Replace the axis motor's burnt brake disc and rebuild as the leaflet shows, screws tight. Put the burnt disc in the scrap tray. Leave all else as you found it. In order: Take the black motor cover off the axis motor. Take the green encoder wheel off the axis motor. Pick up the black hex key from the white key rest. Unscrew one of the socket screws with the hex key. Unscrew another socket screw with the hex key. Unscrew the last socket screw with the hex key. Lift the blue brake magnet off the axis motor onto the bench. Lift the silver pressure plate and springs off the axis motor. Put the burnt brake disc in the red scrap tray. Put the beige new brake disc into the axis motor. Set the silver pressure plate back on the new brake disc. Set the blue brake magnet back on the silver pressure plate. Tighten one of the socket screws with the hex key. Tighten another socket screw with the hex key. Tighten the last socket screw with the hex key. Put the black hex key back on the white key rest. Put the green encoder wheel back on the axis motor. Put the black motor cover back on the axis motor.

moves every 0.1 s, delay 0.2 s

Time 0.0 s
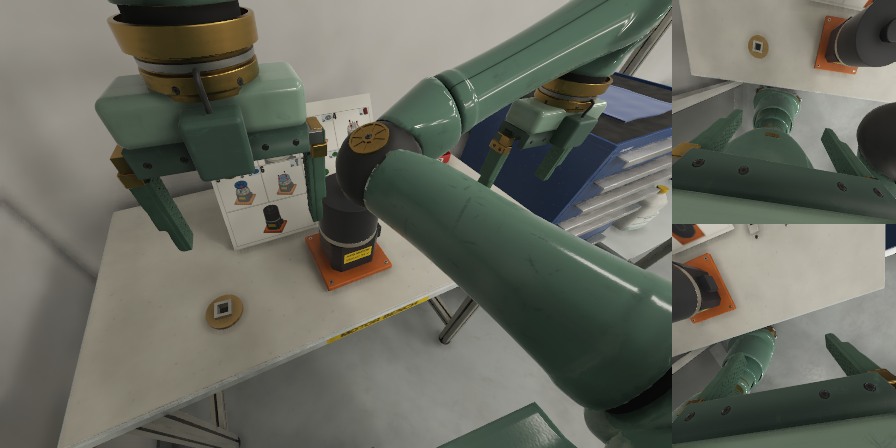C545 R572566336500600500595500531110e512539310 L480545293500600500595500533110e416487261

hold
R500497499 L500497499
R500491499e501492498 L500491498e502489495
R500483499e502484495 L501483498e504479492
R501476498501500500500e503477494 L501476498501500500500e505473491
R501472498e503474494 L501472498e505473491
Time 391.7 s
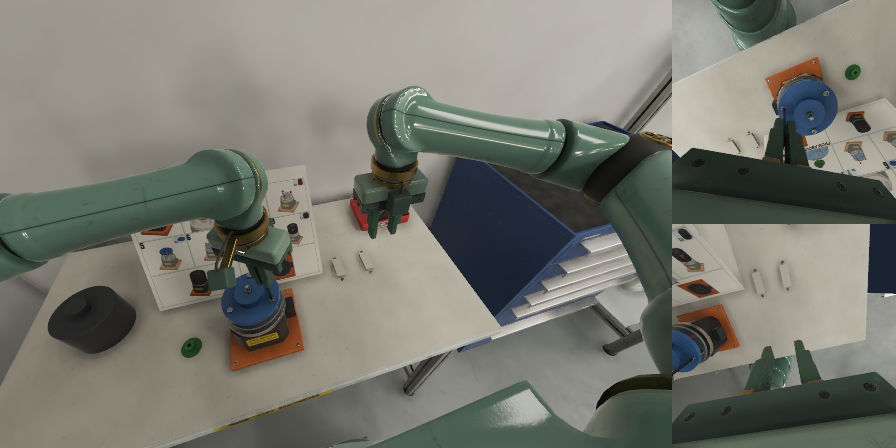C545 R522593334500600500595500531029e592547319 L467602312500600500406500534004e404547278

L500500500501528500500
L500500500501525500500
L500500500500515500500
hold
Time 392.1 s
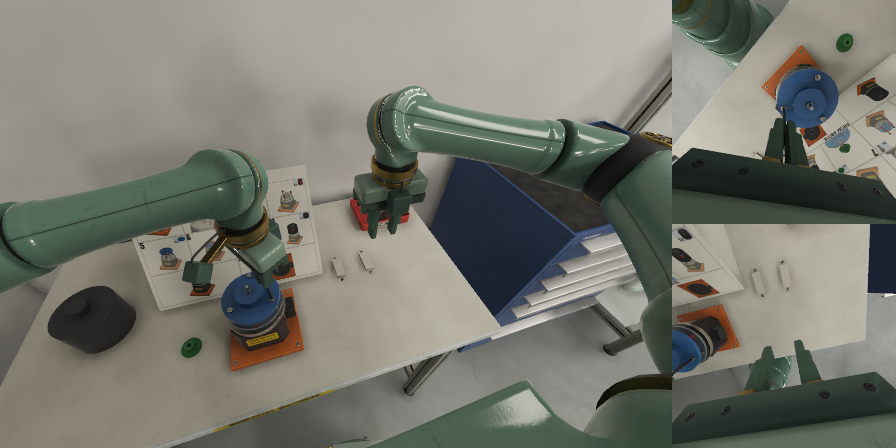C545 R522593334500600500595500531029e592547319 L468602312500600500429500571004e405551278

hold
L500497500
L500494500500496501500
L500495500500477500500
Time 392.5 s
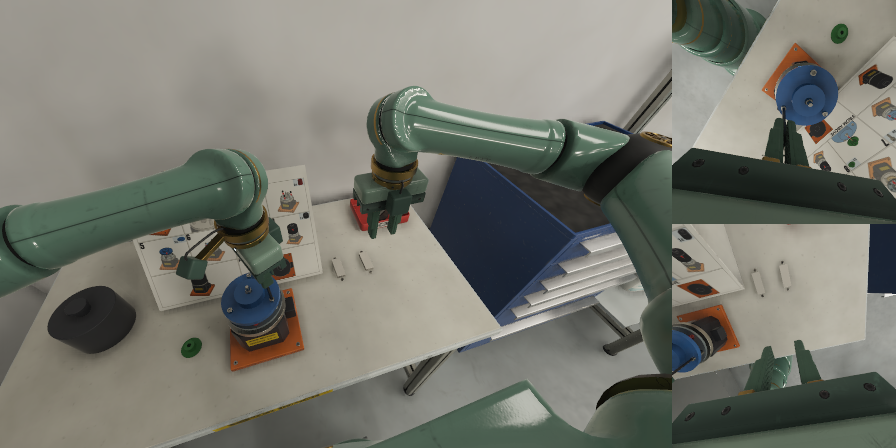C545 R522593334500600500595500531029e592547319 L467602313500600500433500574004e404551278

L500497499500457500500
L500499499500446500500
L500499499500443500500
L500499500500443499500
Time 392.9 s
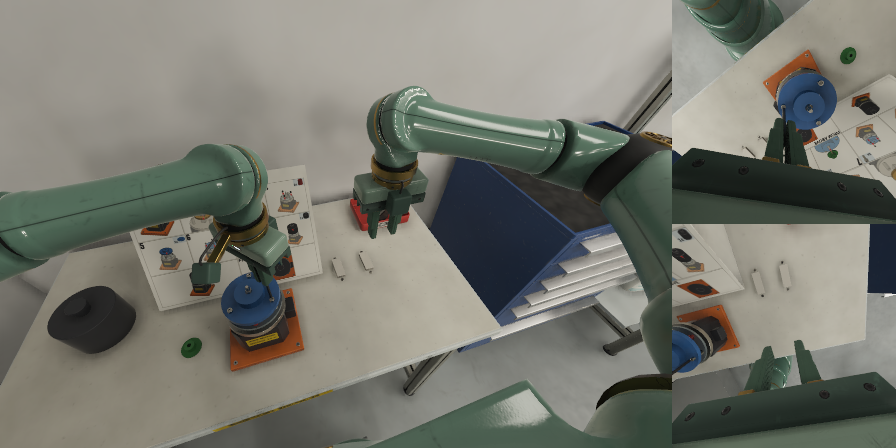C545 R522593334500600500595500531029e592547319 L467600313499600500405499532004e404545279

L500499499500443499500
L500500499499443499500
L500500499499444499500
L500499499500444500500
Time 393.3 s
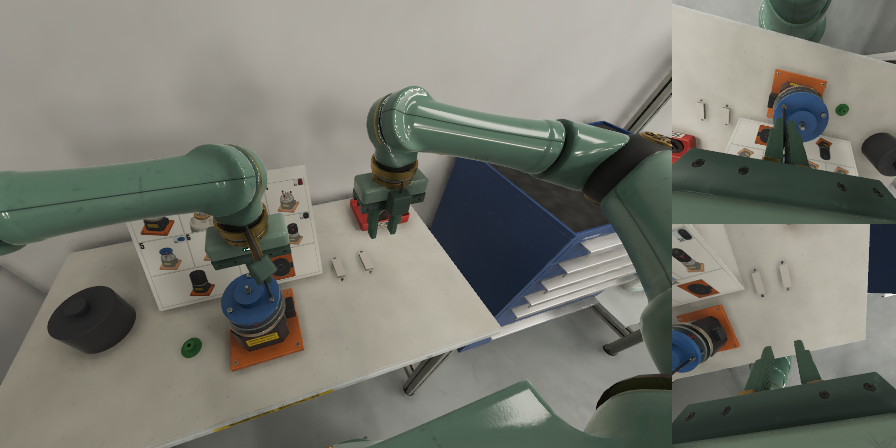C545 R522593334500600500595500531029e592547319 L467600313500600500413500452004e404537279

L500499499500443500500
L500500499500443500500
L500500499500443499500
L500499499500443499500
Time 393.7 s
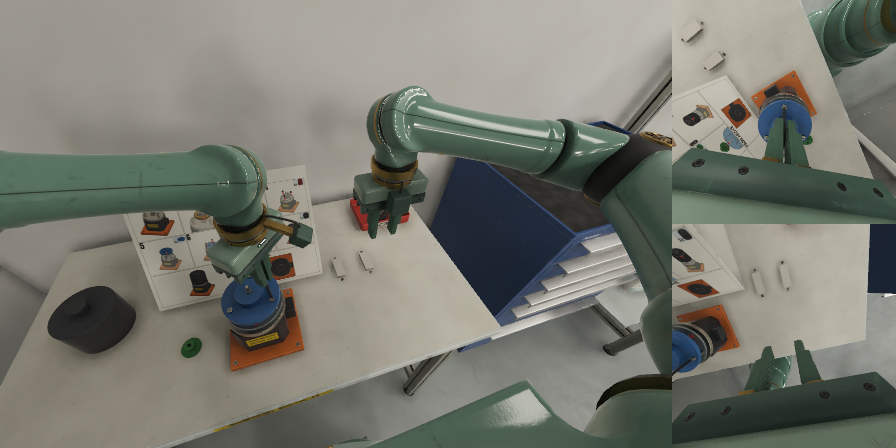C545 R522593334500600500595500531029e592547319 L467601312500600500475500403004e406529279

L500499499499443500500
L501500499499443500500
L501500499500444500500
L500499499500444499500
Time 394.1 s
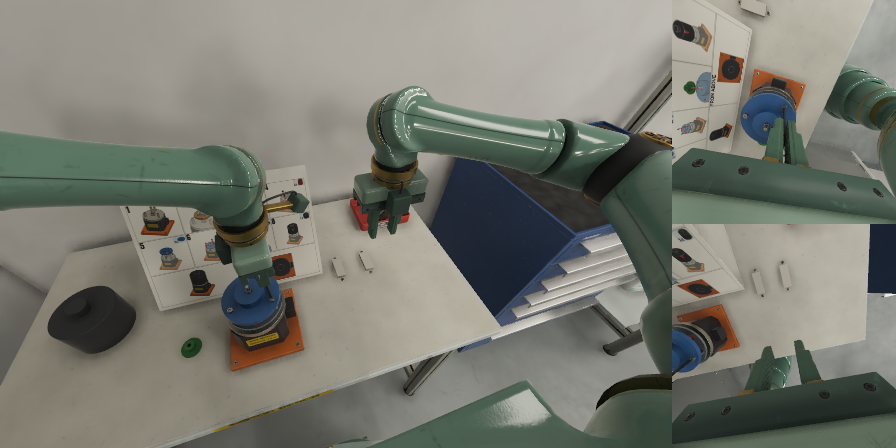C545 R522593334500600500595500531029e592547319 L467601312499600500554500416004e409521279

L500499499500443499500
L500500499500443500500
L501500500500444500500
L501499500500443500500
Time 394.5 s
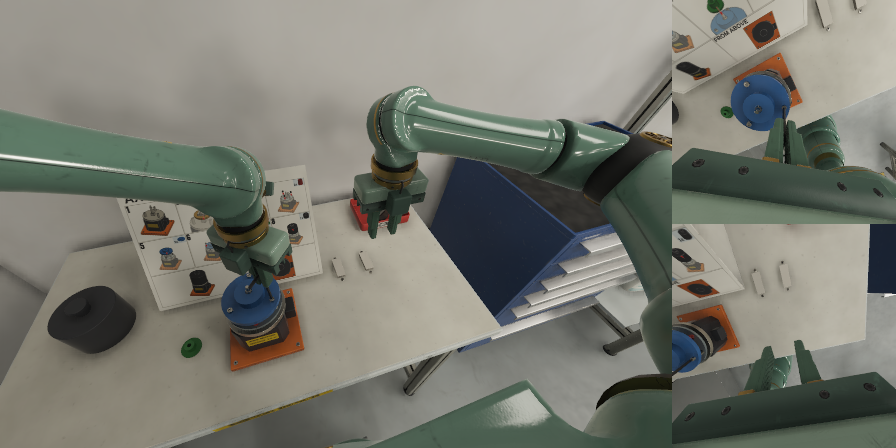C545 R522593334500600500595500531029e592547319 L467601312500600500598500482004e413514279

L500499499500443500500
L499500499500443500500
L500500499500443499500e509489498
L500499500500443500500
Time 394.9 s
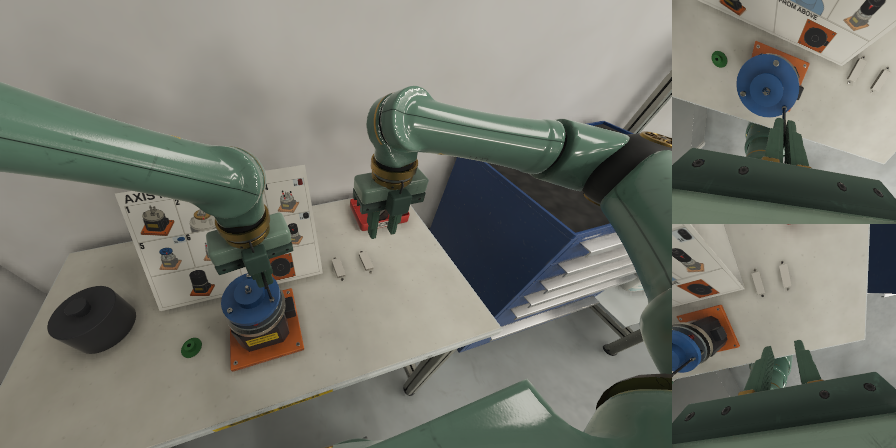C545 R522593334500600500595500531029e592547319 L468601312499600500580501559004e419505278

L500500500500448500500
L500499500500467500500
L500499499500487500500
hold
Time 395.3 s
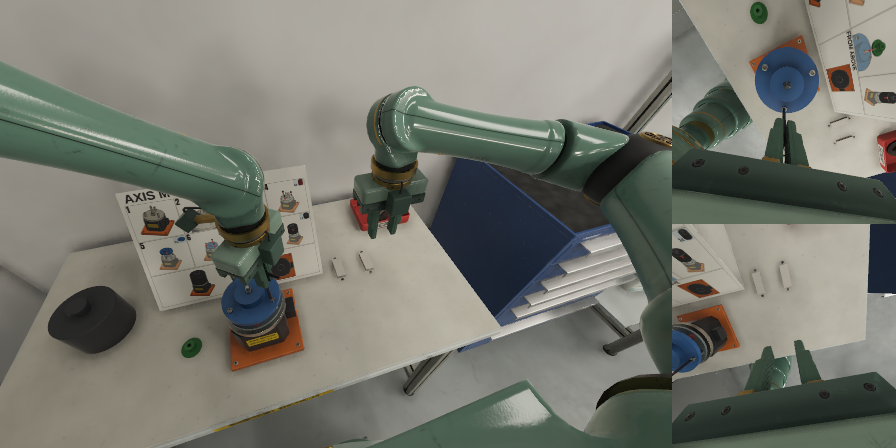C545 R522594334500600500595500531029e592547319 L468601313500600500524500597004e424501277

hold
hold
L501501500500500500500
L501502500
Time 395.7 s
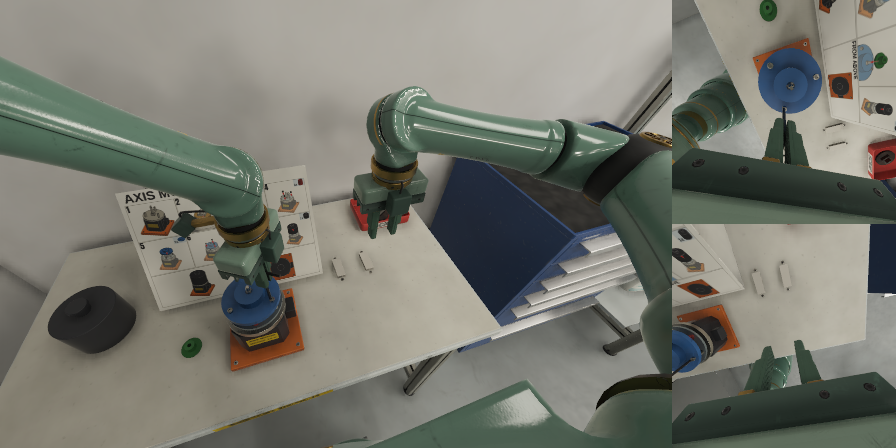C545 R522593334500600500595500531029e592547319 L468601312500600500522500598004e424501277

L500503500
L500503499
L500503499
L500503499500502500500
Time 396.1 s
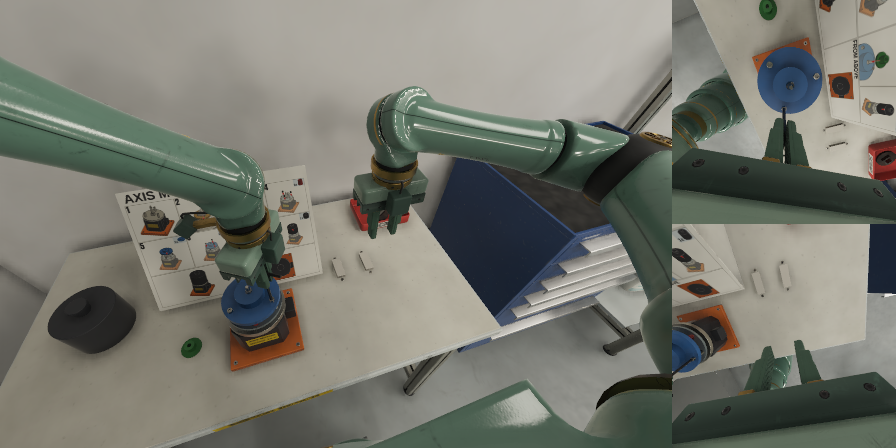C545 R522593334500600500595500531029e592547319 L468602313500600500522500598004e424501277

L499503499500511500500
L499501500500522500500
L499500500500528500500
L499500500500529500500
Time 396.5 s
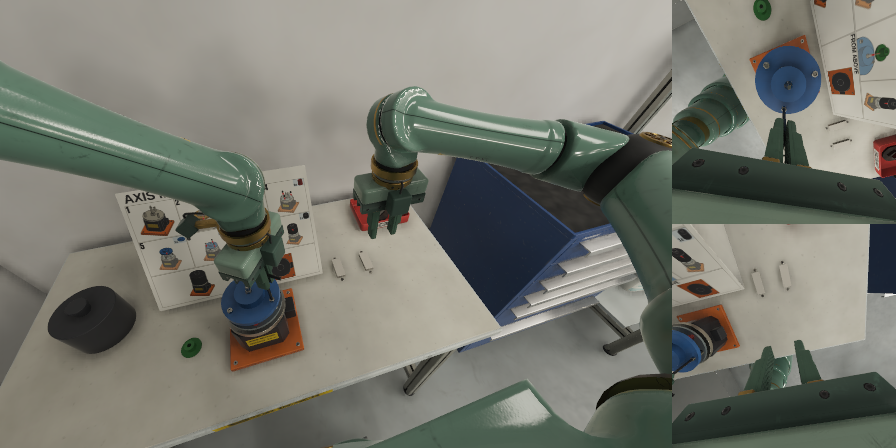C545 R522594334500600500595500531029e592547319 L468602313500600500532500595004e424502278

L499500500500529500500
L499500500500529500500
L500500500500529501500
L500500500501529501500
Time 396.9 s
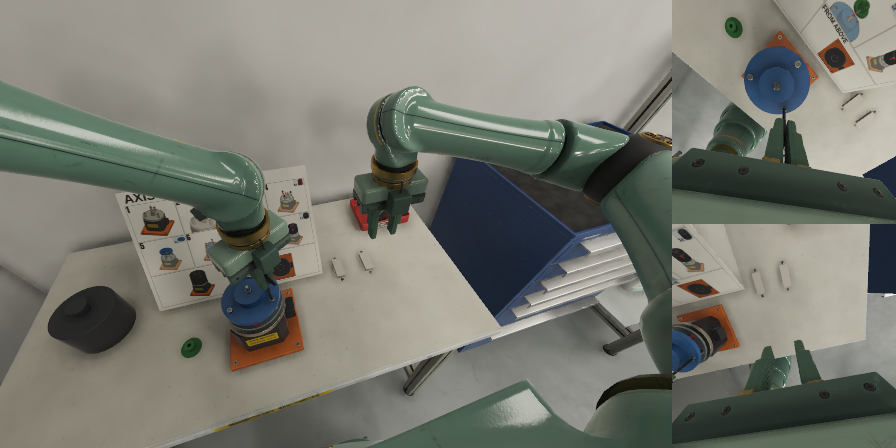C545 R522593334500600500595500531029e592547319 L468602313500600500571500570004e418508278

L500500500501529500500
L499500500500529500500
L499500500500529500500
L500500500500528500500
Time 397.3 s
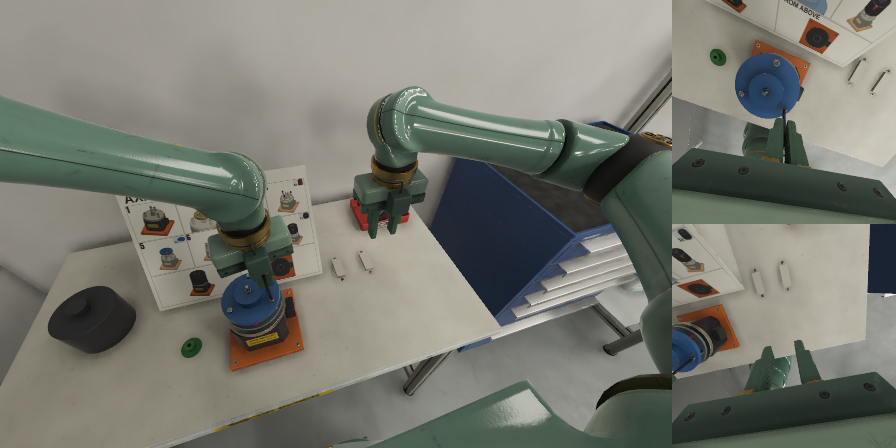C545 R522593334500600500595500531029e592547319 L468602313500600500592500539004e415511279

L500500500500528500500
L500500500500529500500
L500499500501529500500
L500499500501528500500
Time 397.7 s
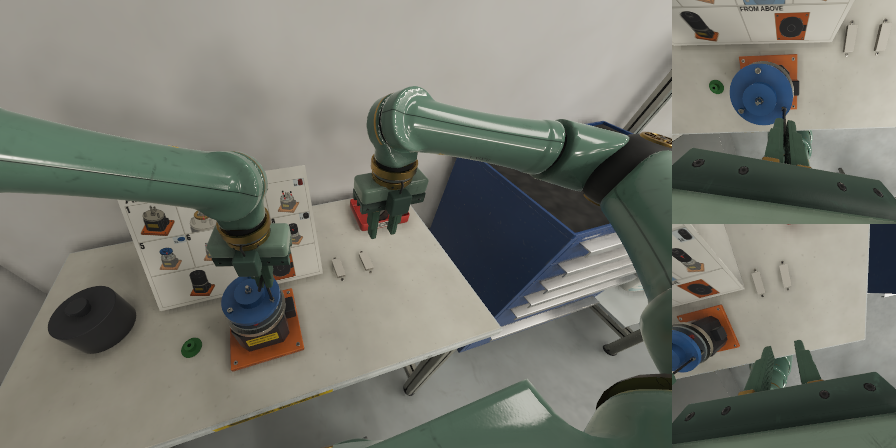C545 R522593334500600500595500531029e592547319 L467602313500600499600500493004e412517279

L500499500501528500500
L500499500500529500500
L500499500500529500500
L500500500501529500500
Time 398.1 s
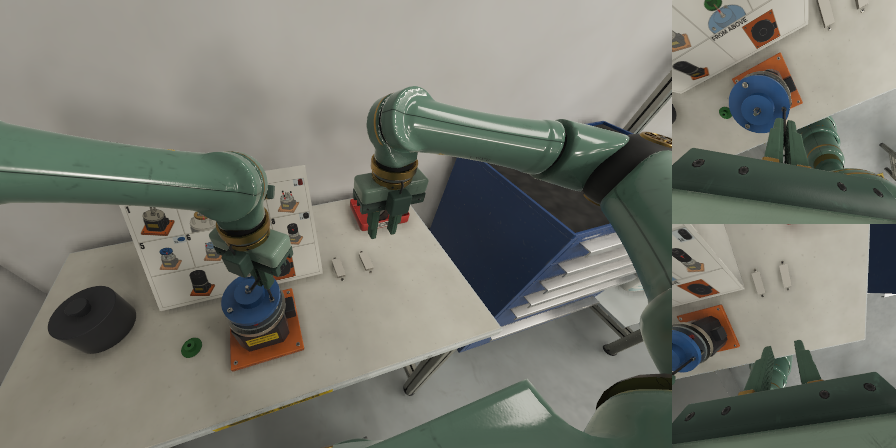C545 R522593334500600500595500531029e592547319 L467602312500600500591500458004e410520279

L500500500501529500500
L500500500501528500500
L500500500500528500500
L500500500500529500500
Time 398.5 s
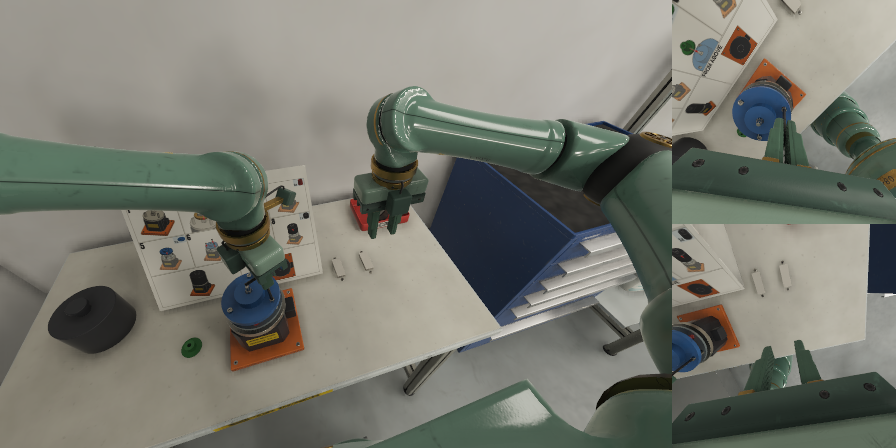C545 R522593334500600500595500531029e592547319 L467603313500600500562500421004e408525280

L500499500501529500500
L500499500501528500500
L500499500501529500500
L500499500500529500500
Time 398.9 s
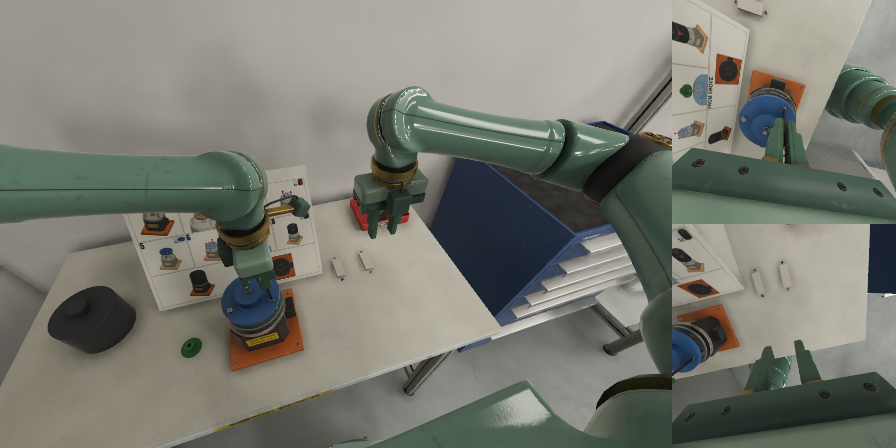C545 R522593334500600500595500531029e592547319 L467603312500600500525500403004e406529280

L500500500501529500500
L500500500501529500500
L500500500501528500500
L500500501500528500500
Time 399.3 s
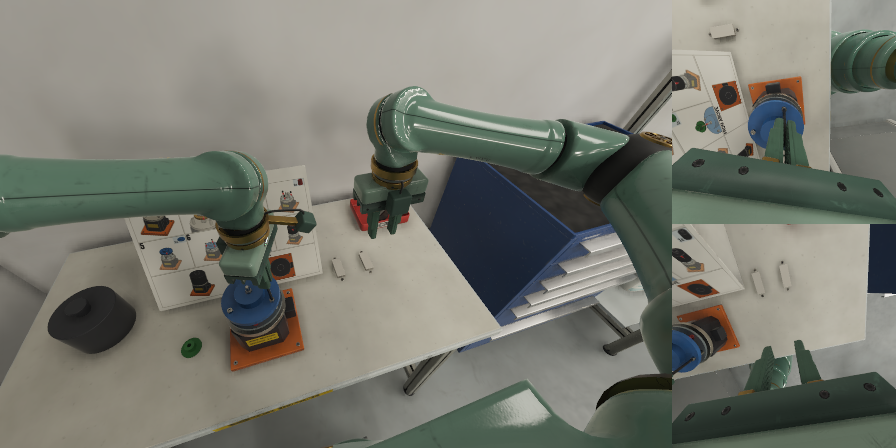C545 R522593334500600500595500531029e592547319 L467603312500600500488500401004e406532279

L500500501501529500500
L500499500501529500500
L500499500501529500500
L500500500501529501500
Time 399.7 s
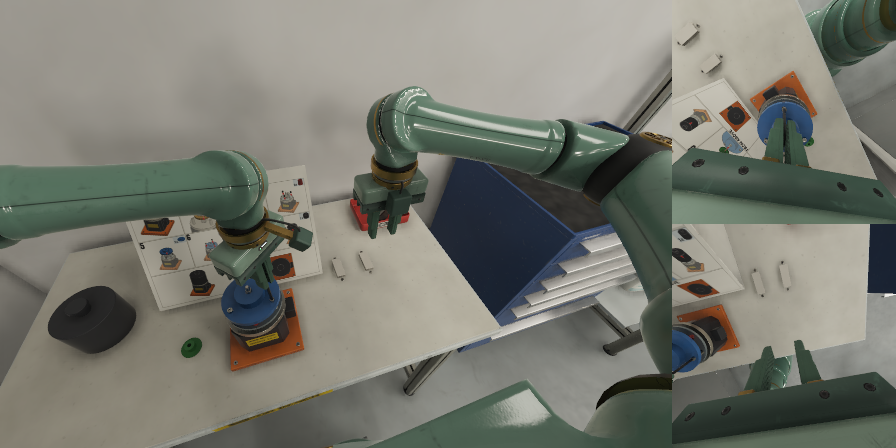C545 R522593334500600500595500531029e592547319 L467603312500600499445500417004e405537279

L500500500501529500500
L500500501501529500500
L499499501501528500500
L500499501501528500500
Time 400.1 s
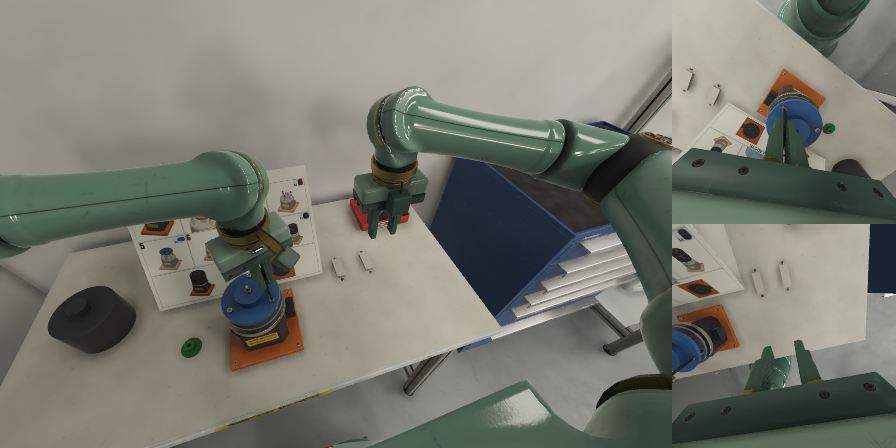C545 R522593334500600500595500531029e592547319 L467603312500600499415500447004e404541279

L500499500501529500500
L500500500501529500500
L500500500501529500500
L500500500501529500500
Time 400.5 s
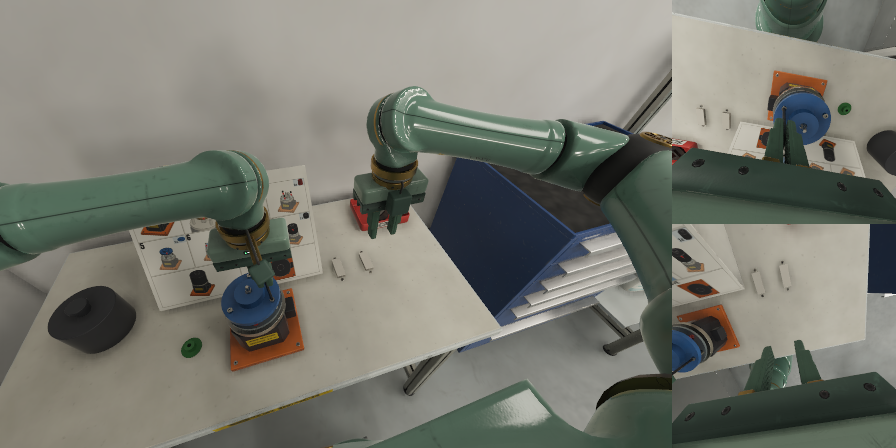C545 R522593334500600500595500531029e592547319 L467603312500600500401500486004e404544279

L500500500501529500500
L500499500501528500500
L500499500501529500500
L499500500500528501500
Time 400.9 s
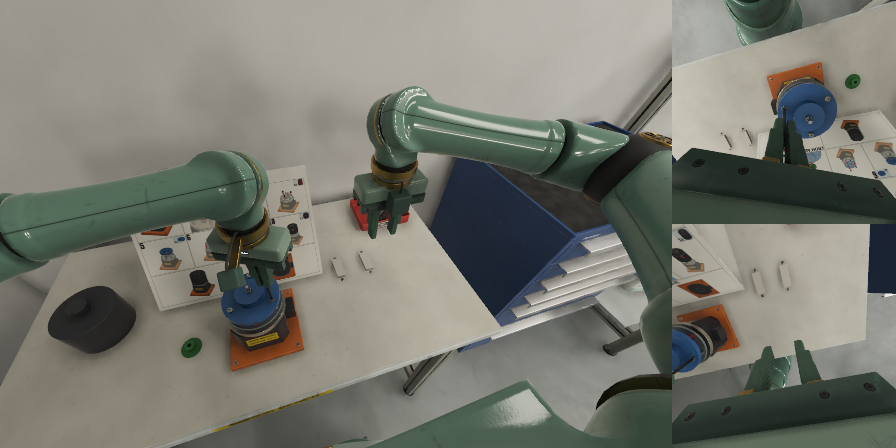C545 R522593334500600500595500531029e592547319 L467603312500600500404500526004e404548278

L499500500500522501500
L499500500500515501500
L500500500500499500500
hold
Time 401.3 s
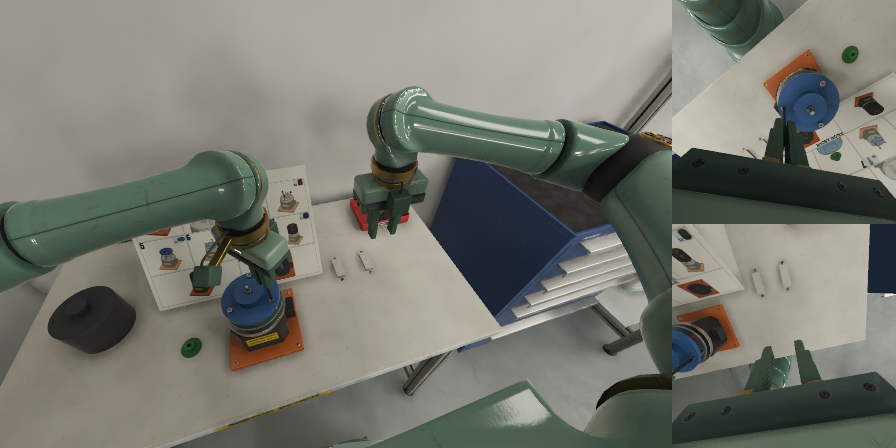C545 R522593334500600500595500531029e592547319 L467603313500600500416500555005e404550278

hold
hold
hold
L499496500
L499493500501497501500
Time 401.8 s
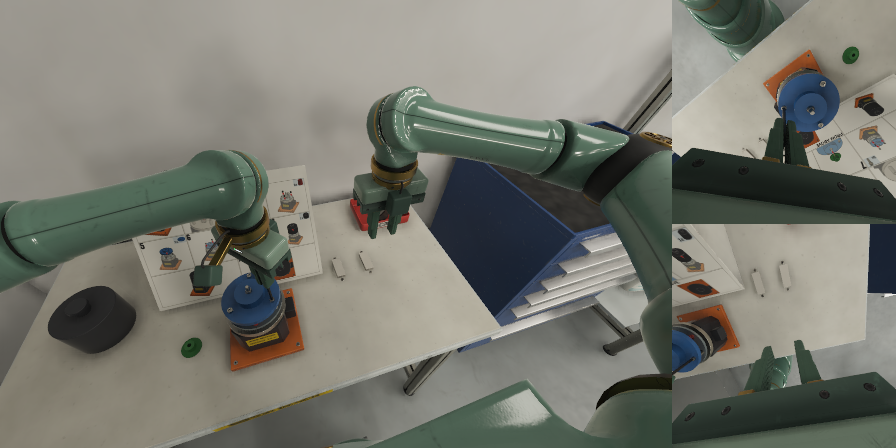C545 R522593334500600500595500531029e592547319 L468603313500600499414501550004e404550278

L499492500501481501500
L500495499501463500500
L500499499500454499500
L500500499499452499500
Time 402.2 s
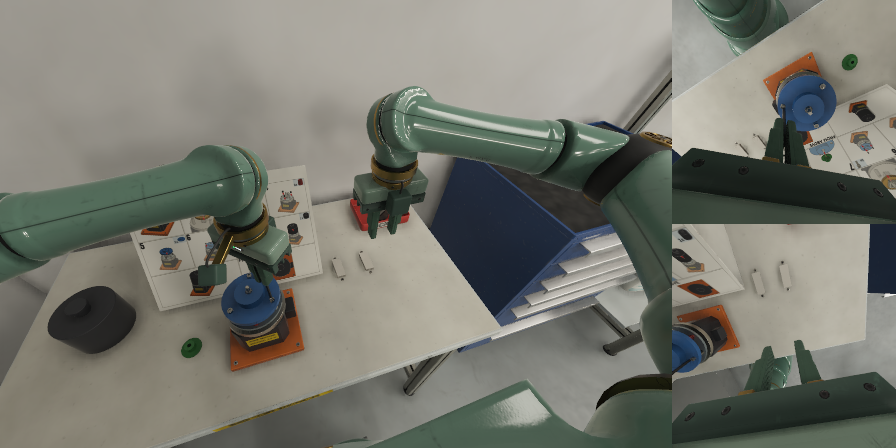C545 R522593334500600500595500531029e592547319 L467601313500600501403500526004e404546279

L500500500499452500500
L500500499500452500500
L500499499500452500500
L500499499500451499500
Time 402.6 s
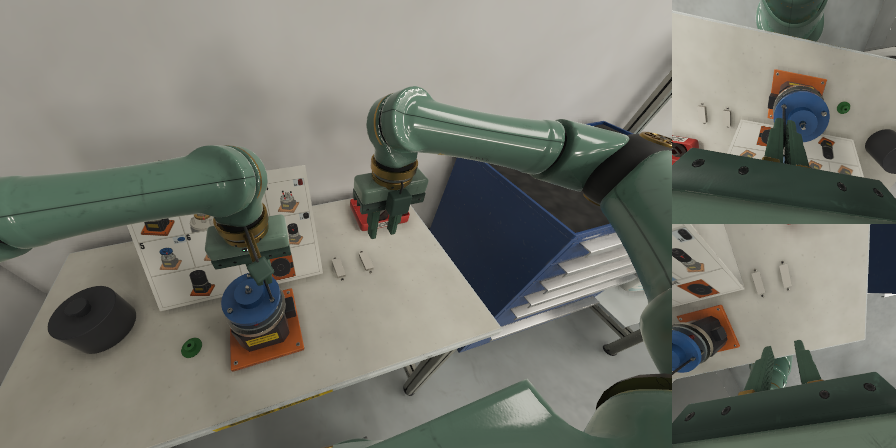C545 R522594334500600500595500531029e592547319 L467601313499600500409500459004e404539279

L500499499500452499500
L500500499499452499500
L500500499499452500500
L500500499500455500500
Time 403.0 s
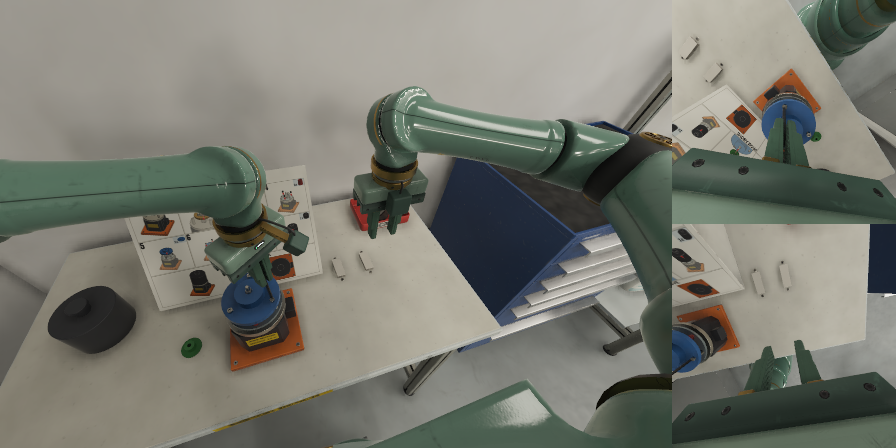C545 R522593334500600500595500531029e592547319 L467601313500600500457500410004e405533279

L500499499500472500500
L500499500500489500500
hold
hold
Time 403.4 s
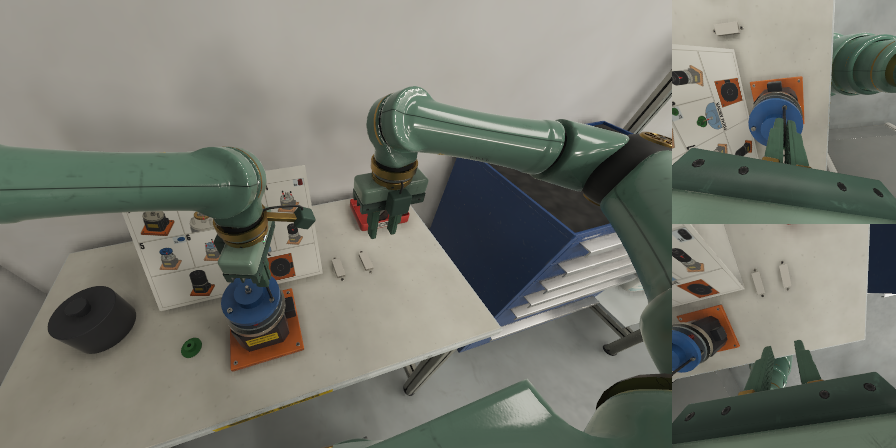C545 R522593334500600500595500531029e592547319 L467601313500600500499500400004e406529279

L500500499
L500501498
L499502498
L499503499
L500503500
